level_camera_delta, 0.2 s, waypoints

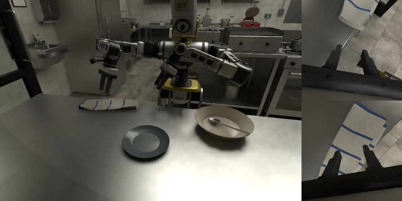R -245 365 783, -28 93 -25, -66 0 75, 51. L 33 347 796, -54 84 -9, -17 -1 98, 46. Camera 453, -1 48 88, 100 1 0

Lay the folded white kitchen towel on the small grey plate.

R525500493499482502500 L546492494500496496500
